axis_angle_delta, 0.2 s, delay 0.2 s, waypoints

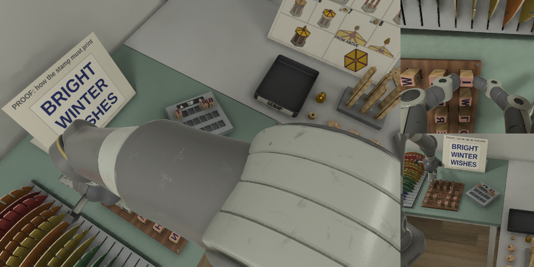R 594 311 35, 6 3 -100, 87 48 7, 18, tips 0 -23 175, 30 121 160, 0 18 177, -30 123 159. Camera 310 263 749, 40 -28 -87, -51 -86 5

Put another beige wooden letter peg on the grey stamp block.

position: 0.0 0.0 0.1; rotation: 0.05 -0.02 -1.00 0.4; gripper: 0.2; thumb: 0.0 1.4 -0.5; index: 0.0 -0.6 0.5; middle: 0.0 -2.1 -0.8; ring: 0.0 -0.5 0.4
